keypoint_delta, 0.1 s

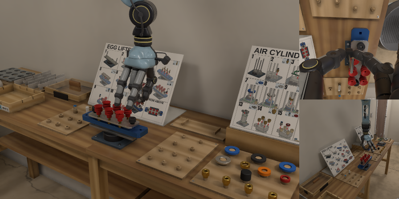R -28 418 1109, -3 100 -4, -59 -5 -81, 11, tips 0 -18 176, 30 108 171, 0 16 178, -30 95 177. Base. Camera 1381, 0 36 93, 100 1 0

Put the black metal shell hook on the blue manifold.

R498509468493500490505501507t500508497i500499501m500490496r500500500 B500500500
